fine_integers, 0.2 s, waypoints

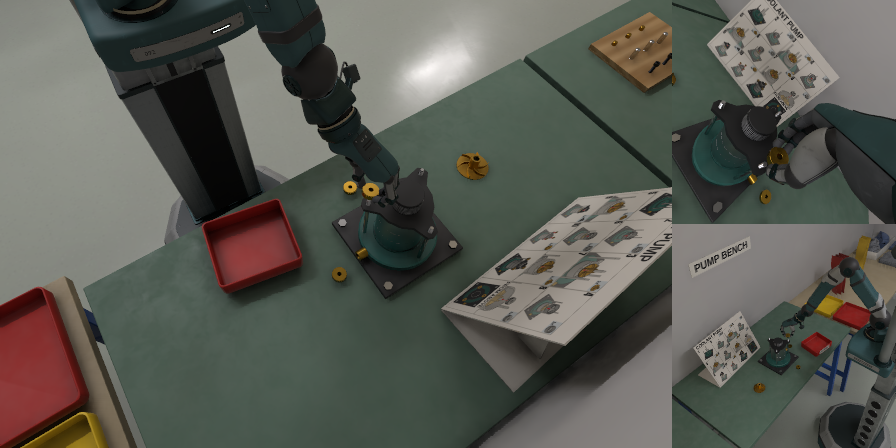R 532 207 203, 0 0 -100, 93 38 0, 22, tips 14 27 124, 24 64 125, 6 65 125. Base. Camera 841 -34 837, -39 22 -89, 48 88 0
53185,20739,20290,17534,26055,-6,2245,1443,2669,12400,2385,6356,12534,605,6471,12507,0,0,0

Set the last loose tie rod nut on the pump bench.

53222,20705,20309,17539,26048,-12,764,1541,4187,12010,2274,5593,12333,581,5830,12251,19,0,1
